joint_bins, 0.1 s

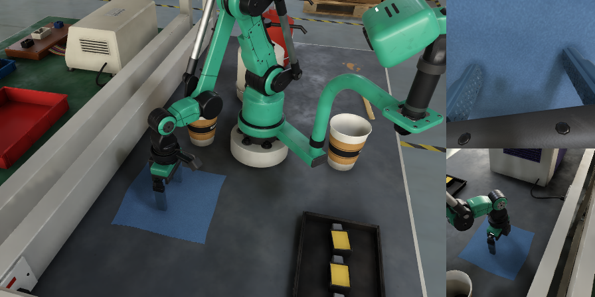R joints -10 25 157 0 90 56, 261 44 22, 0 0 -100, 72 69 0, 76. Camera 442 575 587, -39 -67 -63, -86 50 1

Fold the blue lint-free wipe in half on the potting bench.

128 132 132 128 128 126 254
